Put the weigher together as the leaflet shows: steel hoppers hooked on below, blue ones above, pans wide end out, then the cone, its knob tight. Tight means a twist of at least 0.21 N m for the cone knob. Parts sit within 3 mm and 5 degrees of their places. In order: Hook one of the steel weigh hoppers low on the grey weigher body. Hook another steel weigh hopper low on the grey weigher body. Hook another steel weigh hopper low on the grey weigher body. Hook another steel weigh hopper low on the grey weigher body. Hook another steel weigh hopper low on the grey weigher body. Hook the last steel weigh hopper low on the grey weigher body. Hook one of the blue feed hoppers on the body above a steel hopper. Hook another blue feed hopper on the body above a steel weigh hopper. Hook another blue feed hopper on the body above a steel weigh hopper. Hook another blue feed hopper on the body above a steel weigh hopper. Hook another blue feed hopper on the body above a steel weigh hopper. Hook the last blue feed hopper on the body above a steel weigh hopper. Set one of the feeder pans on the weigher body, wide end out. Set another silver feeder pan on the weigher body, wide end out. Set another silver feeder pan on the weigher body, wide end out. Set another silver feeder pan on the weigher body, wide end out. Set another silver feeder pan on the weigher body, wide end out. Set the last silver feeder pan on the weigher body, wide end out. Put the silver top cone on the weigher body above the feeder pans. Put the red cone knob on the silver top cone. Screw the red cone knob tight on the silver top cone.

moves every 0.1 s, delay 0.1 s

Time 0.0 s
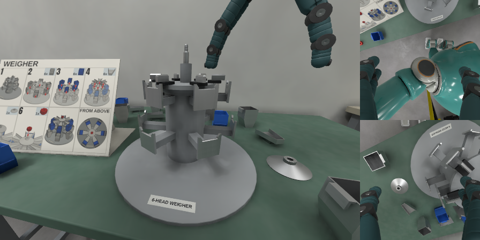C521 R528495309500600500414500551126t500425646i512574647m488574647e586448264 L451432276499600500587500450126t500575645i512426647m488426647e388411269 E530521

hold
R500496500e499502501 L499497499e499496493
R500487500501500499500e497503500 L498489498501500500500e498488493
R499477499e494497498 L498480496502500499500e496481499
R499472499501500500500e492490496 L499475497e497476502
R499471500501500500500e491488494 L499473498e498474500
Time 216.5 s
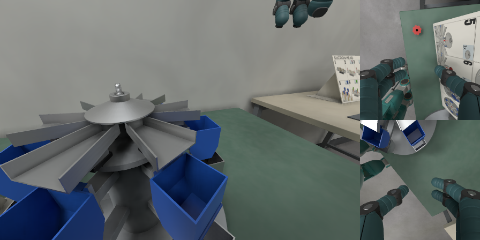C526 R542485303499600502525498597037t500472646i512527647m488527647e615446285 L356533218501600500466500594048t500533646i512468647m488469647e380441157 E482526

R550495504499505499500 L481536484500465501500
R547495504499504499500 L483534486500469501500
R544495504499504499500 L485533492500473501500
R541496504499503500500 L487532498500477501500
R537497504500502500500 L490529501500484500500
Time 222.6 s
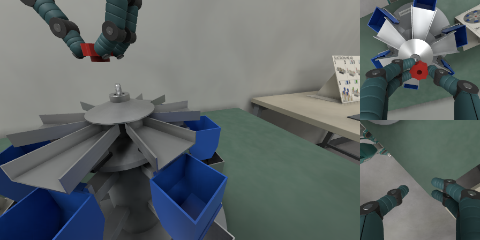C526 R580481306500600500534500594037t500472646i512527647m488527647e631439254 L475498295501600502400501508020t500520645i512485646m488481647e408436260 E482526

hold
hold
hold
L502502499500499499500
L503505499
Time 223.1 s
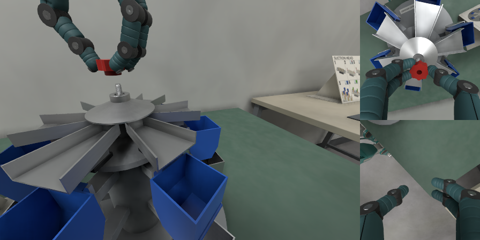C526 R580481306500600500534500594037t500472646i512527647m488527647e631439254 L476500295502600502400502508020t500520645i512485646m488481647e408437260 E482526

L502506499
L501505500
L500505500500500499500
L500505500
L499505500
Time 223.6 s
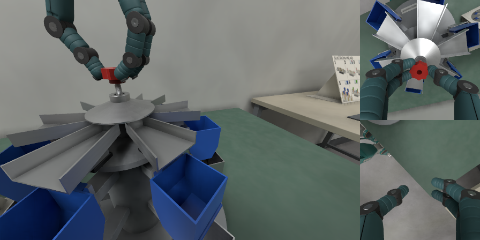C526 R580481306500600500534500594037t500472646i512527647m488527647e631439254 L477503295503600502400503507020t500520645i512485646m488481647e408439261 E482526

L500505500
L500505500
L500504500
hold
Lt500474488i500518493m500526488
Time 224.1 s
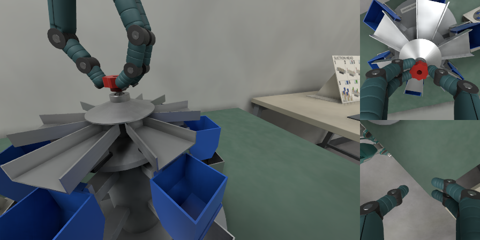C526 R580481306500600500534500594037t500472646i512527647m488527647e631439254 L477505295503600502400503507020t500520645i512485646m488482647e408439261 E482526

Lt500471486i500520491m500529486
Lt500468484i500523490m500531485
L500502500499504500500
L500502500499523501500
L500502501500544501500i500522490
L500502501500555500500
L500502501500557500500
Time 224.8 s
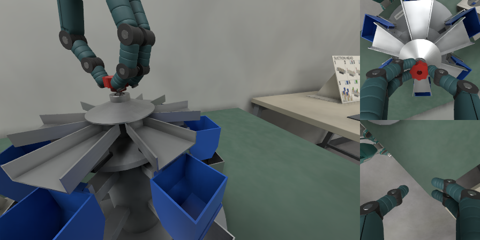C526 R580481306500600500534500594037t500472646i512527647m488527647e631439254 L476505295503600500413503549019t500520645i512485646m488482647e407443262 E482526

L501502501500556501500
L501502501500557501500
L502502501500558500500
L502502501500557500500
L503502500500556501500
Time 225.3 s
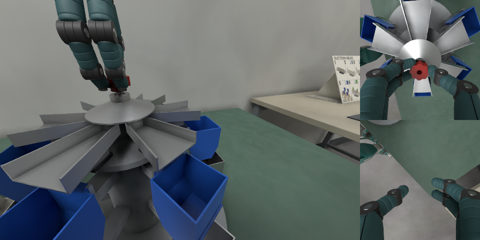C526 R580481306500600500534500594037t500472646i512527647m488527647e631439254 L476505296502600497500503600019t500520645i512485646m488482647e408449265 E482526

L503502500500557501500
L503502500499557500500e504505503
L503502499499558500500
L503502498500557500500
L503502498500557500500
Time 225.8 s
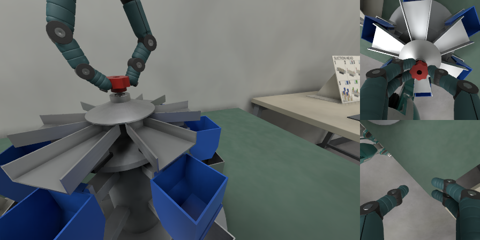C526 R580481306500600500534500594037t500472646i512527647m488527647e631439254 L477505296498600497587503549019t500520645i512485646m488482647e410452266 E482526

L503502497500557500500
L503502497500557500500
L502502497500556501500
L502502497500557501500
L502502496499558500500
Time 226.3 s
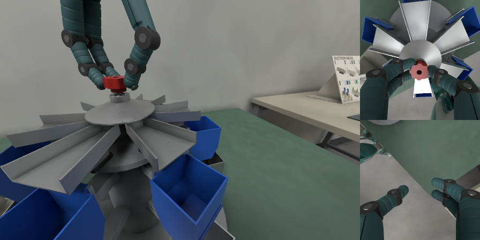C526 R580482306500600500534500594037t500472646i512527647m488527647e631439254 L477505296496600501586503448019t500520645i512485646m488482647e411455267 E482526

L501502496499558500500
L500502497499557501500t500469484m500532484
L500502497500557501500
L500502497500557500500
L500502498499557500500
